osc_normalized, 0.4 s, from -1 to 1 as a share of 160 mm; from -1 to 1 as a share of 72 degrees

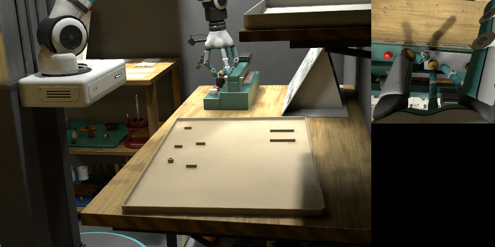R 441 438 82, 6 0 -100, 77 64 4, 35, tips 0 -25 146, 112 -36 130, 15 20 146, -15 20 146, -113 -36 129. Base. Camera 762 -1355 438, -24 93 -29, 97 23 -6

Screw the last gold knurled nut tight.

[0.000, 0.000, 0.000, 0.000, 0.000, 0.000, 0.67, 0.000, 0.026, 0.000, 0.000, 0.000, 0.000, -0.012, -0.023, -0.002, 0.021, -0.027, -0.001, 0.000, 0.000, 0.000, 0.000, 0.000, 0.000]
